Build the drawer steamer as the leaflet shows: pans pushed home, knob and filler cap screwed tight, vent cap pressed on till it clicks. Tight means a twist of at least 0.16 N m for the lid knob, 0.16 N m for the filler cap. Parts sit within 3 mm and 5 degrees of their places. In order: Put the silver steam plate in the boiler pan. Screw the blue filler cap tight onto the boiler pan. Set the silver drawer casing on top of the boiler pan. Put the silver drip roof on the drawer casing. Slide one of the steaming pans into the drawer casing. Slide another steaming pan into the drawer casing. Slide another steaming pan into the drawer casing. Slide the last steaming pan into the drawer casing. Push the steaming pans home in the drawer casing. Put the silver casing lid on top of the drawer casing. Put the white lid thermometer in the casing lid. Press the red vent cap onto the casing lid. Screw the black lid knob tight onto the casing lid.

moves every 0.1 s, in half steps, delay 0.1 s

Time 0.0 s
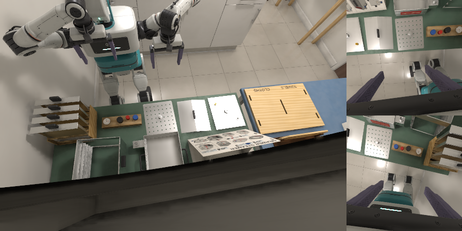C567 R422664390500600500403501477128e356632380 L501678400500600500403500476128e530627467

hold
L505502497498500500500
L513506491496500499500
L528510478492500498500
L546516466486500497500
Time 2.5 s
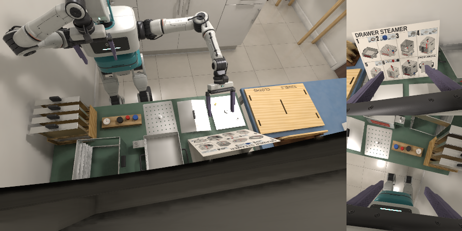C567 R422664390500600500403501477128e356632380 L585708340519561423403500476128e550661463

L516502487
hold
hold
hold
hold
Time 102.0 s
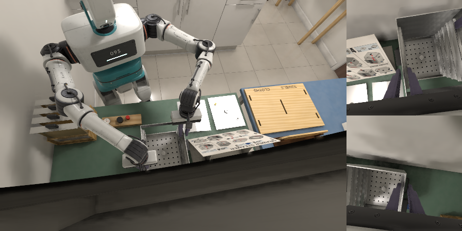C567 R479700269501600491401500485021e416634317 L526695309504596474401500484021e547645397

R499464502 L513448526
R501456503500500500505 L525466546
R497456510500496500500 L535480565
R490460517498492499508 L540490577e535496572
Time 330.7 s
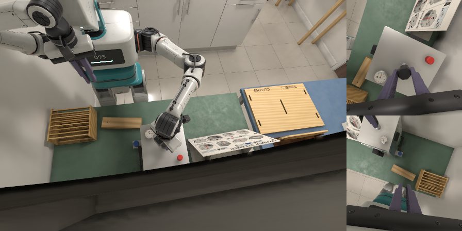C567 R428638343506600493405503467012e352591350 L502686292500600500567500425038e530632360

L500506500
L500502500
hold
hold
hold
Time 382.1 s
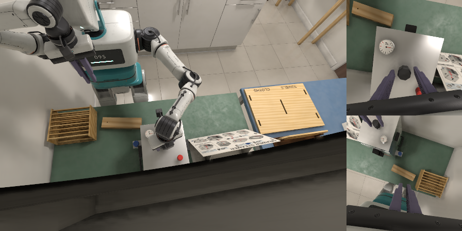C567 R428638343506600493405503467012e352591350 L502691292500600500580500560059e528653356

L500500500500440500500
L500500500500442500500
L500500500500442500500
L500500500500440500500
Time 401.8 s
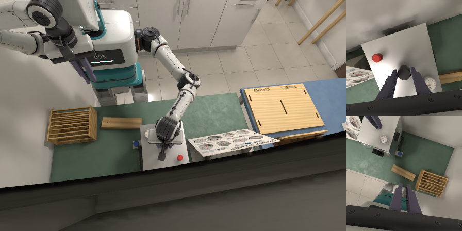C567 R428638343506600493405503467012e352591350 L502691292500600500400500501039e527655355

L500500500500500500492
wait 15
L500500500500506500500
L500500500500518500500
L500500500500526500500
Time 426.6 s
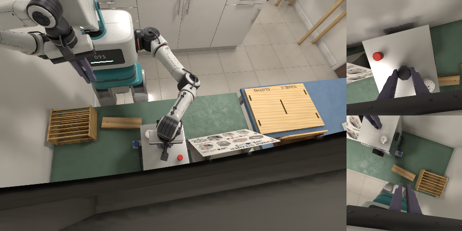C567 R428638343506600493405503467012e352591350 L502691292498600500400498507039e528656355

L500500500500578500500
L500500500500578500500
L500500500500578500500
L500500500500578500500
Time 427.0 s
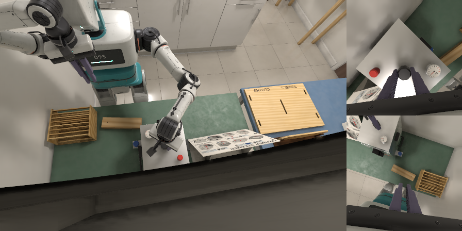C567 R428638343506600493405503467012e352591350 L502691292498600501421498562039e527655355

L500500500500578500500
L500500500500474500500
hold
hold
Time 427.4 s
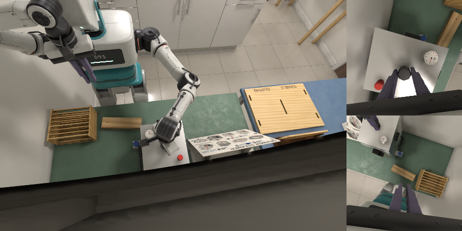C567 R428638343506600493405503467012e352591350 L502691292499600501429499571039e527655355

hold
hold
L500500500500500500520
hold
hold
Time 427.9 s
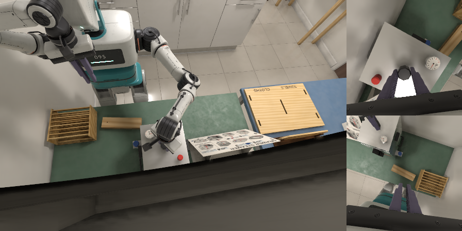C567 R428638343506600493405503467012e352591350 L502691292499600501429499570049e527655355

hold
hold
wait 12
L500500500500488500500
L500500500500464500500
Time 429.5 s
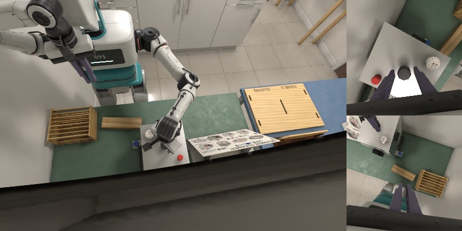C567 R428638343506600493405503467012e352591350 L502691292499600501428499569059e527656355

L500500500500446500500
L500500500500440500500
L500500500500440500500
L500502500502440500500
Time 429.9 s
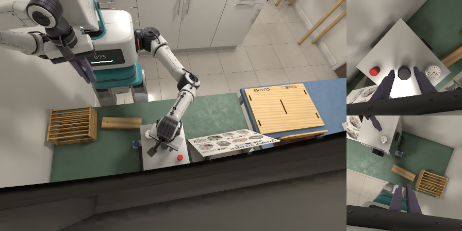C567 R428638343506600493405503467012e352591350 L502691292499600500406499535059e527656355

L500502500502440500500
L498500500500442500500
L498500500500442500500
L500500500500452500500
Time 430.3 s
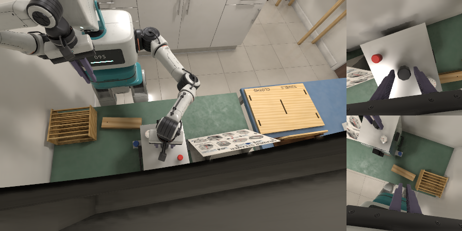C567 R428638343506600493405503467012e352591350 L502691292499600500401499484059e527656355

L500500500500476500500
hold
L502500500
hold
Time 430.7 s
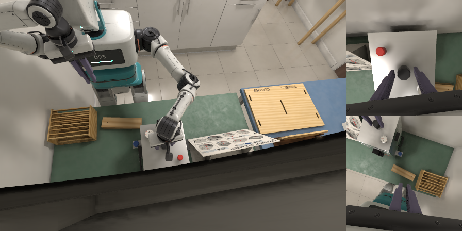C567 R428638343506600493405503467012e352591350 L502692292499600500404499474059e527656355

hold
hold
hold
L500500500500500500492
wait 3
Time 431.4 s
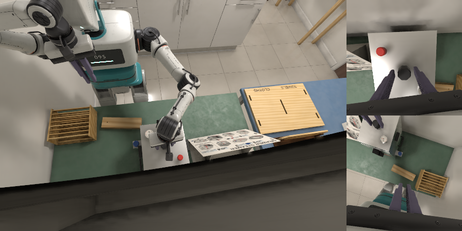C567 R428638343506600493405503467012e352591350 L502691292499600500403499474051e527656355

L500500500500500500492
hold
L500500500500500500492
hold
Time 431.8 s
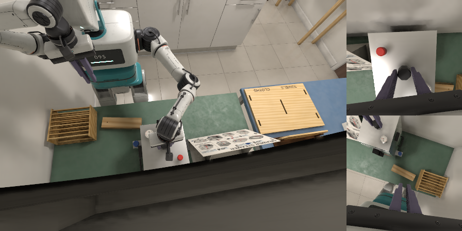C567 R428638343506600493405503467012e352591350 L502691292499600500403499474039e527656355

L500500500500500500492
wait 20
L500500500500504500500
L500500500500512500500
L500500500500520500500
L500500500500520500500
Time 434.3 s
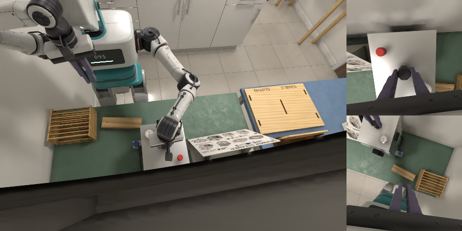C567 R428638343506600493405503467012e352591350 L502691292499600500402499479039e527656355

L500500500500514500500
L500500500500510500500
L500500500500496500500
hold
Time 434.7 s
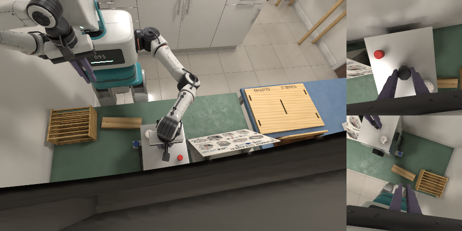C567 R428638343506600493405503467012e352591350 L502691292499600500401499487039e527656355

hold
hold
hold
L500500500500498500520
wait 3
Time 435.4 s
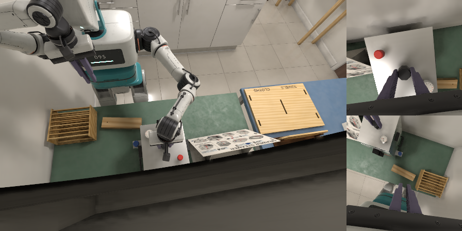C567 R428638343506600493405503467012e352591350 L502691292499600500401499485057e527656355

hold
hold
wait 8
R500500500500500500503 L500492500500500500504
L500480500e506474501
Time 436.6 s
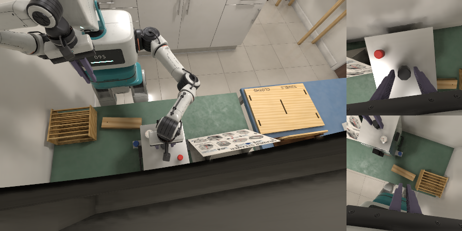C567 R428638343506600493405503467012e352591350 L502691292499600500401499484059e527656355

L500462502e504454503
R500500500500500500508 L503448507498500498507e505448505
L511454529496502497500e526460523
R500500500500500500504 L521468553494506499500e550478546
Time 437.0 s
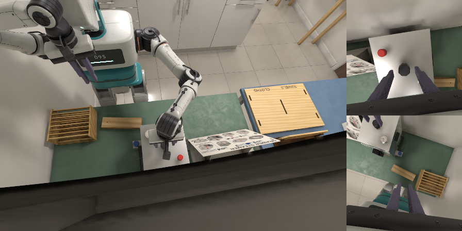C567 R428638343506600493406503467020e352591349 L502682294500600499401500485066e530646358

L531480573494506501500e566482569
R502498500500500500505 L533488582494506501504e571476587
L531490585492508499500e566472594
R500500502500500500504 L531490585492508499500e557474596
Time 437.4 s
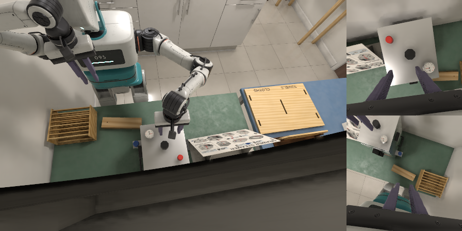C567 R429638343506600493406503467029e352591350 L509678310501600493401500489070e545641376

L529494585491510502500
R500502500500500500505 L529498585487514504504
R500500498 L533502586481518503500
R500500500500500500504 L535504584479520502500
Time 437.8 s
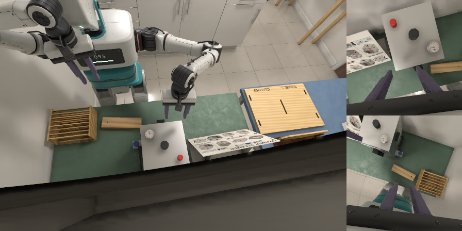C567 R429639343506600493406503467038e352591349 L516677328499598482400499499074e556643400

L532506579479522502500
R500500500500500500505 L529504575480522500500
L527504564482518501500
R498500500500500500504 L523506553486514501506e485532603
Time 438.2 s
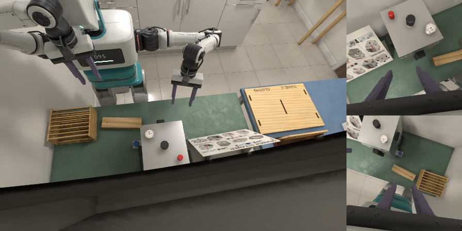C567 R429638343506600493406504467047e352591349 L523678346494594466401499515074e557650430

L515504537489510502500
L508502522494506501500
L502502511
L500502502500500500505
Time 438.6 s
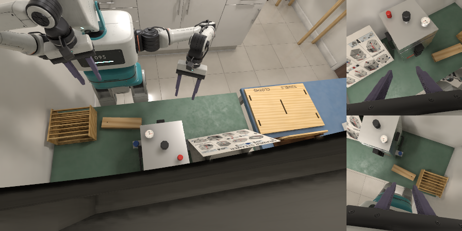C567 R428638343506600493406504467051e352592350 L526679353491591460402500522080e555654441

L500500500502500500497
hold
hold
hold
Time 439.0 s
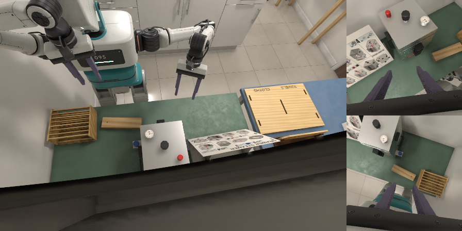C567 R428639343506600493406504467051e352592350 L526679353491591460402500522077e555654441

hold
hold
hold
hold
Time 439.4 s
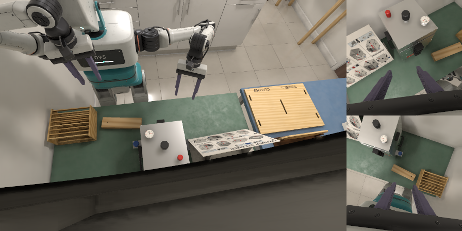C567 R428639343506600493406504467051e352592350 L526679353491591460402500522077e555654441

hold
hold
hold
hold
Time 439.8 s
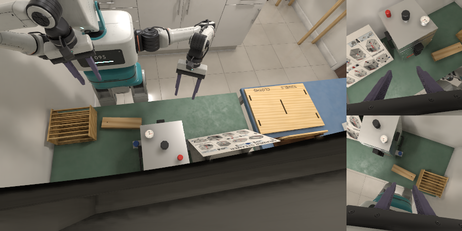C567 R428639343506600493406504467051e352592350 L526679353491591460402500522077e555654441

done
